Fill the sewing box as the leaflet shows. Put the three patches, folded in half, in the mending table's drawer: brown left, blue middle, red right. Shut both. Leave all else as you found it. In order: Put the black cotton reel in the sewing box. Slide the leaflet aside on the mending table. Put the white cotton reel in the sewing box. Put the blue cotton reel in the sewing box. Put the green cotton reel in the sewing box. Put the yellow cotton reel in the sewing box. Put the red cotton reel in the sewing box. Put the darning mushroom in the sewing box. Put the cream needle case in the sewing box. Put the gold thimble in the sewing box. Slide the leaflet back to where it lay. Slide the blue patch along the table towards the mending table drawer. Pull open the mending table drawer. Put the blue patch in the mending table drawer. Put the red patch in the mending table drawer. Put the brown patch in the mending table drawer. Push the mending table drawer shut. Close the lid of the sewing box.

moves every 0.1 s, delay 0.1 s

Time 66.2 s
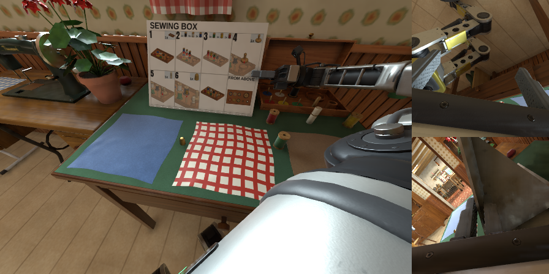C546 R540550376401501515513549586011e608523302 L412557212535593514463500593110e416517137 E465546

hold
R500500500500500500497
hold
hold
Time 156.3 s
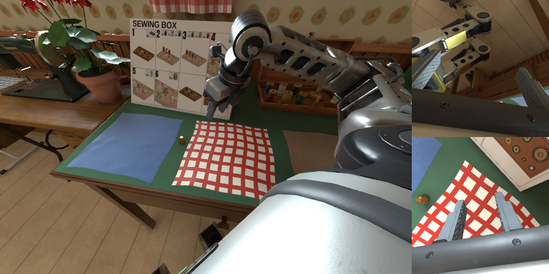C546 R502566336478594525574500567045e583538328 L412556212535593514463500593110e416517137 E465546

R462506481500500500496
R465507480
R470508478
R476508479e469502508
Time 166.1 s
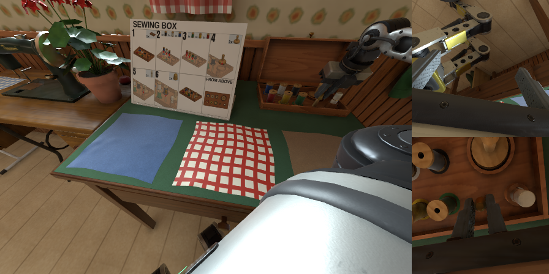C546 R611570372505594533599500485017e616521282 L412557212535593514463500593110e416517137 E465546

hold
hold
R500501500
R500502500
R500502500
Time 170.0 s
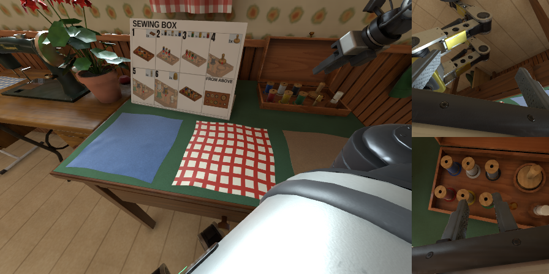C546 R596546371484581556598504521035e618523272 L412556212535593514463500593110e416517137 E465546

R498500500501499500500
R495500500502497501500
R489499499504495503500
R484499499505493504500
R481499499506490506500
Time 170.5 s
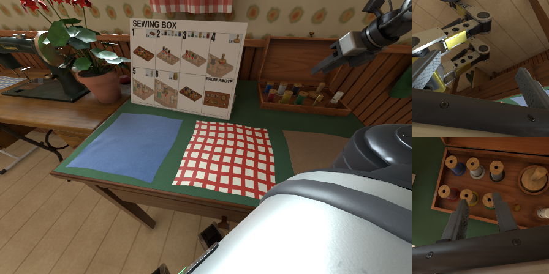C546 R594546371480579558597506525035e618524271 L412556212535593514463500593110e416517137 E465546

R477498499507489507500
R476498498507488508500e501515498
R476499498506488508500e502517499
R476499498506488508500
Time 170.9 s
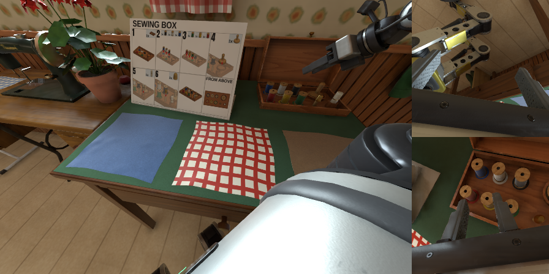C546 R583546370461569561589513543035e619531270 L412556212535593514463500593110e416517137 E465546

R476498497505488509500
R476497496504488510500
R476497496504488510500
R477497496503488510500
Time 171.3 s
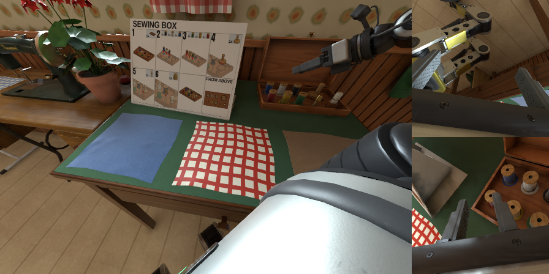C546 R573545369444559558579520558035e619535270 L412556212535593514463500593110e416517137 E465546

R477497496502487510500
R476498496502487510500
R475499496502488511500
R474500497502491513500
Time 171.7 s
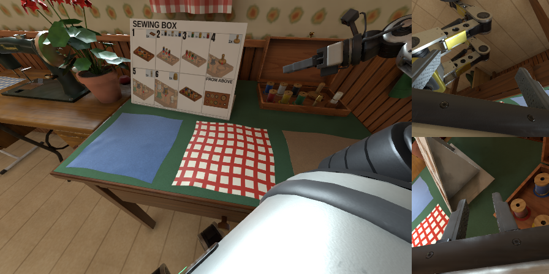C546 R563544367425547547563528572035e618539274 L412556212535593514463500593110e416517137 E465546

R471500500501493514500e497513508
R470500502501494515500e496513511
R470500503501495515500e496512510
R471500502501495515500e495512512
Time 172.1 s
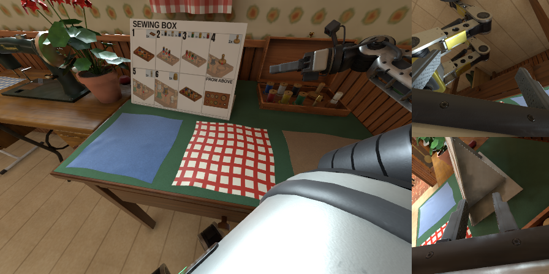C546 R550544367412529538547538580035e617544278 L412557212535593514463500593110e416517137 E465546

R471500502500494515500e494512514
R474500502500494514500
R478499502500495511500
R485500501499497508500
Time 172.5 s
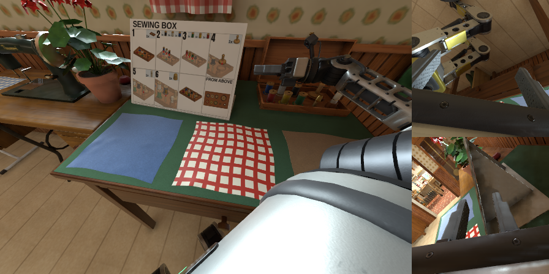C546 R538544368405508530530546583035e614549284 L412557212535593514463500593110e416517137 E465546

R491501500499498505500
R496500500
hold
hold
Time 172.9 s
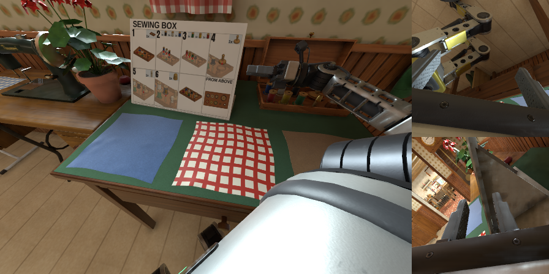C546 R533544368404501527524550584035e613551286 L412557212535593514463500593110e416517137 E465546

hold
R498500500
R496500501500500500496
R491500503
R487500504500500500497
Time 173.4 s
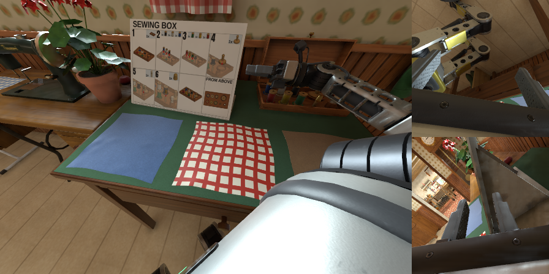C546 R532544368404501527524550584031e613550287 L412557212535593514463500593110e416517137 E465546

R483500505
R481500505500500500497
R482500505
R485500504500500500497
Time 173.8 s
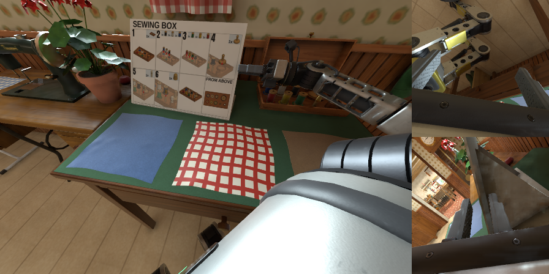C546 R525544370404501527524549584025e612548292 L412557212535593514463500593110e416517137 E465546

R490500503
R494501502
R497500501
hold
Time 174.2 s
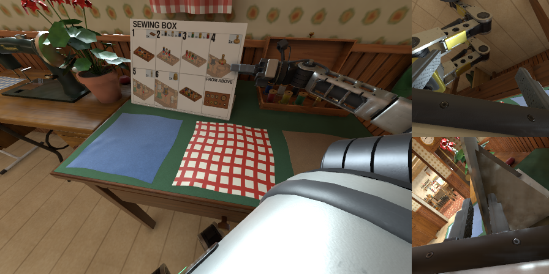C546 R520544372404501527523549584022e611547295 L412557212535593514463500593110e416517137 E465546

R500500500
hold
R500500500500500500494
hold
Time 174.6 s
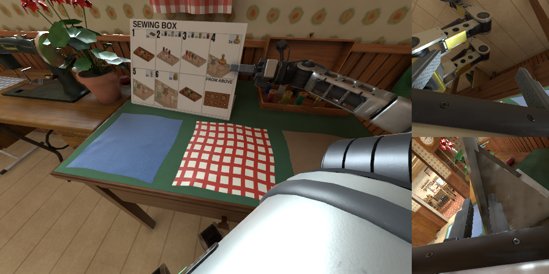C546 R520544372404501527524549584022e611547295 L412557212535593514463500593110e416517137 E465546

R500500500500500500494
hold
R500500500500500500497
hold
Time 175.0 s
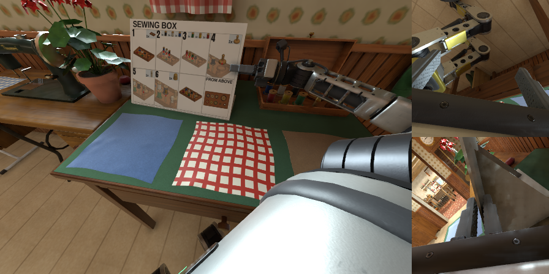C546 R520544372404501527524549584010e611547295 L412557212535593514463500593110e416517137 E465546

R500500500500500500497
hold
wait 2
R501499500
R503499501501500500504
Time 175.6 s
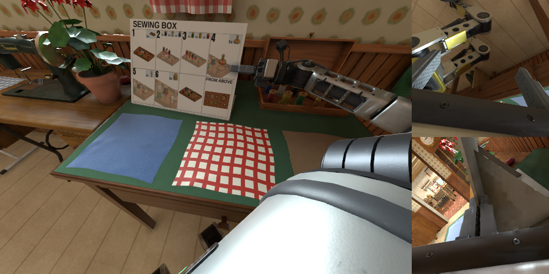C546 R520544372404501527524550583003e611547295 L412557212535593514463500593110e416517137 E465546

R506500502501499500500
R508500503
R510500503500498500500
R511500504500498500500
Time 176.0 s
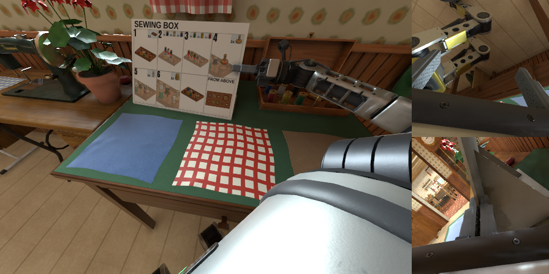C546 R522544372403501526522550584003e611547295 L412557212535593514463500593110e416517137 E465546

R511500504501498500500
R511500504
R512499504501499500500e499503501
R513499504501498500500e499503501
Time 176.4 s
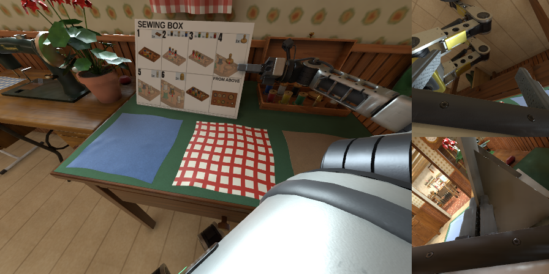C546 R527544374403501523520550584003e610546296 L412557212535593514463500593110e416517137 E465546

R513500504500498500500
R512500503500498500500
R512500503501498500500
R511500504501498500500
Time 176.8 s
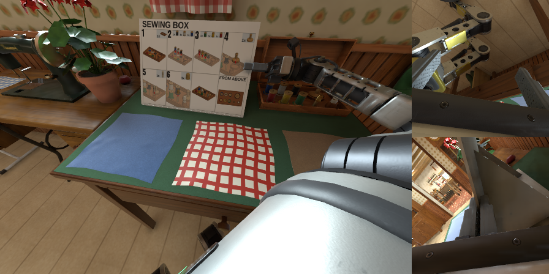C546 R533544376402501519517550585003e610546297 L412556212535593514463500593110e416517137 E465546

R511500504
R512500504501499500500
R512500504501498500500
R510500503
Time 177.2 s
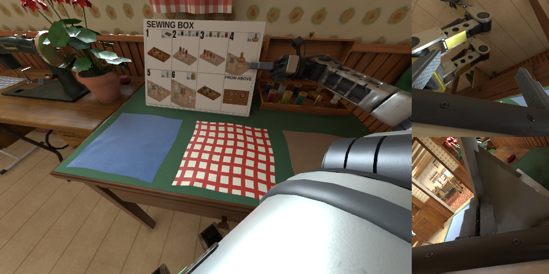C546 R538544377401501517515550586003e610545298 L412556212535593514463500593110e416517137 E465546

R506500502
R503500501500500500500e500494503
R502500501
hold
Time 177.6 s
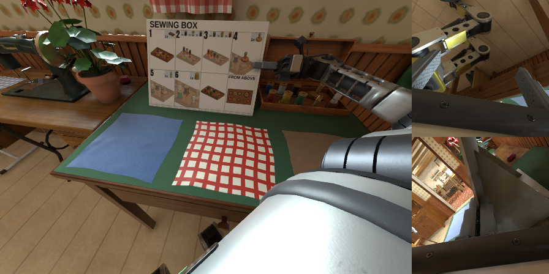C546 R540544378401501515514550586003e609543299 L412557212535593514463500593110e416517137 E465546

hold
R500500500
R500500500501500500525
hold
hold
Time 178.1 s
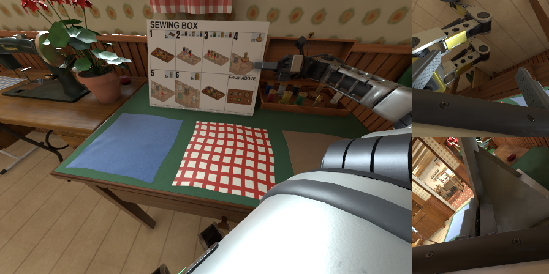C546 R541544379401500515514549586023e609543299 L412557212535593514463500593110e416517137 E465546

hold
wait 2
R502500499
R505500499500500500503
R510500499
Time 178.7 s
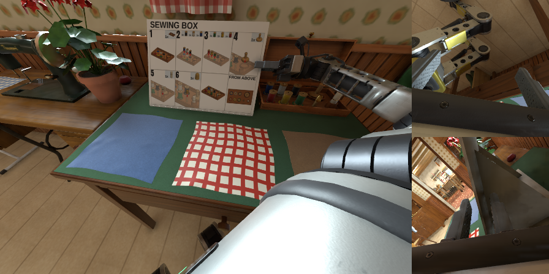C546 R541544378401500515513549586030e609543299 L412557212535593514463500593110e416517137 E465546

R514500498500500500504
R517500497
R519501497
R517500498
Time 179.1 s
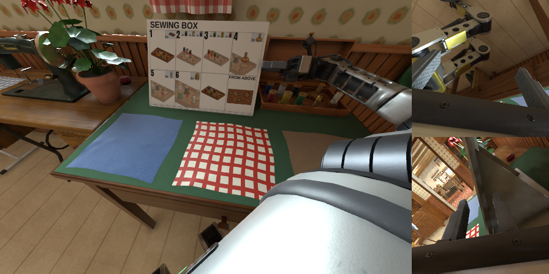C546 R548544377401500515514549586035e610544297 L412557212535593514463500593110e416517137 E465546

R512500498
R506500499
R502500499500499500504
hold
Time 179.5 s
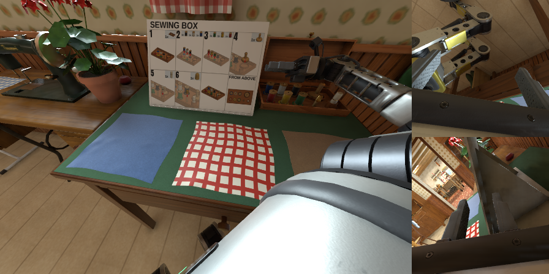C546 R552544377401500515513549586038e610544296 L412557212535593514463500593110e416517137 E465546

hold
R500500500500500500497
hold
hold
hold
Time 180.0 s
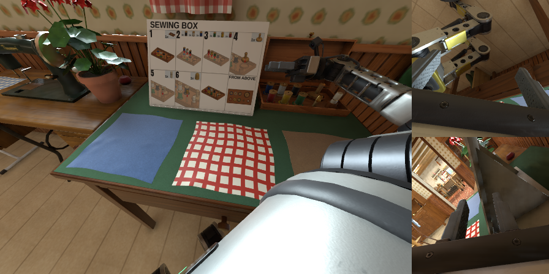C546 R552544377401500515513549586036e610544296 L412557212535593514463500593110e416517137 E465546

R500500498500501498500
R502500495501501496500
R504501490502500493500
R506502486504500490500
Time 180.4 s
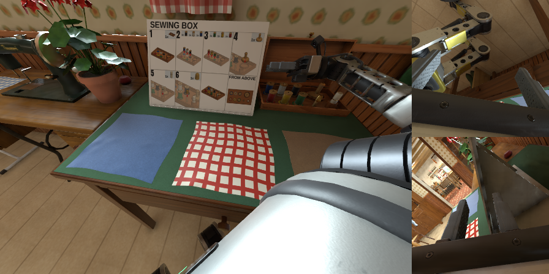C546 R553544374401506515516547587036e611545294 L412557212535593514463500593110e416517137 E465546

R508502482505500487500
R508502480505499485500e505504485
R507503481504499484500
R506503483504499484500
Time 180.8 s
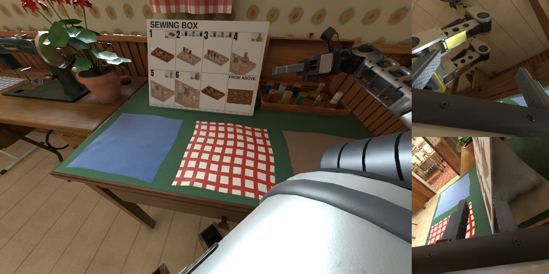C546 R557545366405526516525536590036e614546287 L412556212535593514463500593110e416517137 E465546

R502503484503498484500
R497504485502498484505
R495505485502497484500
R495506486502497484497
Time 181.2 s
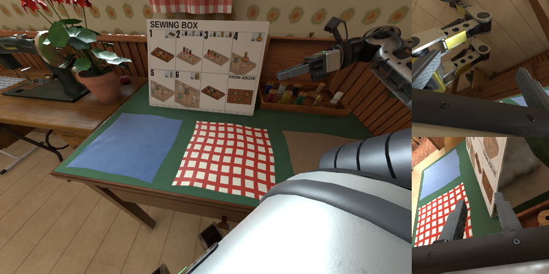C546 R557547360412545516530526592041e615544284 L412556212535593514463500593110e416517137 E465546

R494506487501497484500
R493505486501497484500
R493505486501496484500e500496503
R493505486501496484500e499497505
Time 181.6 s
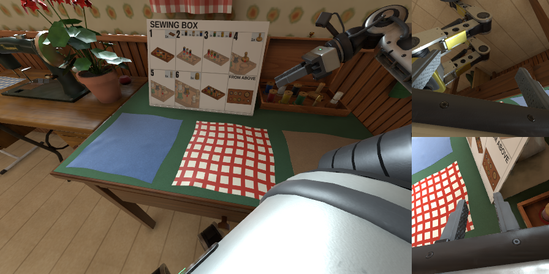C546 R554549354425565513531516594038e616541283 L412556212535593514463500593110e416517137 E465546

R493505486501496484500
R493504486500496484500
R493505487500496484505
R490505487500496484500
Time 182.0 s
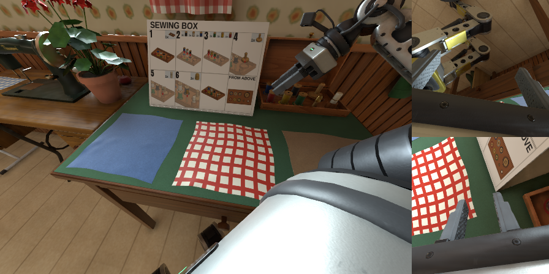C546 R551551348443581510528508596038e615539286 L412557212535593514463500593110e416517137 E465546

R483505489499496484497
R475505491498496484500
R468507492498497484500
R464507493498498484500
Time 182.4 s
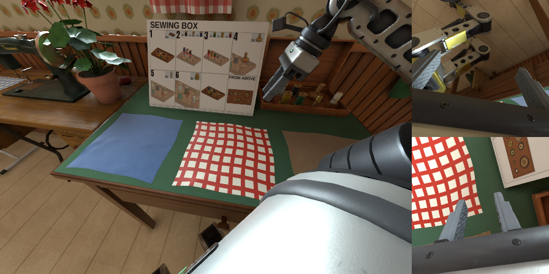C546 R542554343464593506524503597040e612534295 L412557212535593514463500593110e416517137 E465546

R462507493498498484500
R461508493497498485500
R461508494497498486500
R461508496498498487500
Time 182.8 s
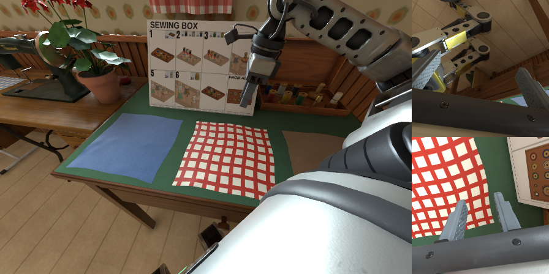C546 R526557340487599502521501598040e599528315 L412557212535593514463500593110e416517137 E465546

R459508498498498490500e455487533
R458507502499499494500e455490527
R458506505e459494521
R458508505
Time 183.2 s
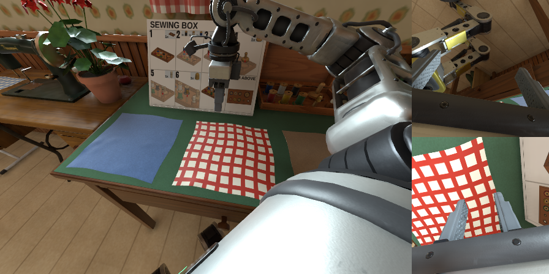C546 R507560340501600500519500598040e579523330 L412557212535593514463500593110e416517137 E465546

R459508506500500500500
R459509506
R458509506
R458508506
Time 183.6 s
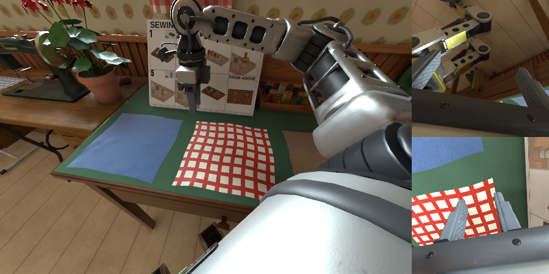C546 R489564342501600499519500598040e561522336 L412557212535593514463500593110e416517137 E465546

R462507506
R468505506
R477503505
R487502503
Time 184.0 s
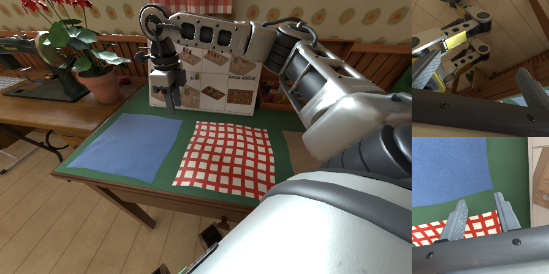C546 R473567345501600499519500598040e545523338 L412557212535593514463500593110e416517137 E465546

R494501502
hold
hold
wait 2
R499500499 B500500499
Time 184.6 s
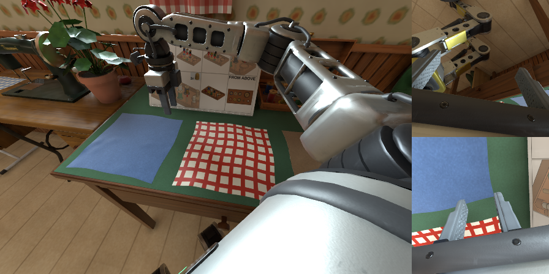C546 R471567345501600500519500598040e542523338 L412557212535593514463500593110e416517137 E465546

R499500499500499500500 L500500501 B500500497
R498500499 L500500502500501500500 B500500495
R498500499 L500500503 B500500493
R496500499500499500500 L499500503 B500500492
